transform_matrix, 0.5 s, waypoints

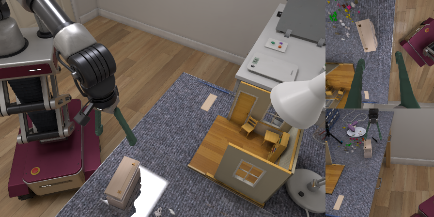R 593 397 186, 0 7 -100, -55 -83 -6, 96. Camera 1007 416 746, -65 19 -74, 24 97 4
matrix: 0.834 -0.551 -0.001 0.593 -0.550 -0.832 0.072 0.397 -0.040 -0.059 -0.997 0.186; gripper: 0.096

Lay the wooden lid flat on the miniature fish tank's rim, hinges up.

done
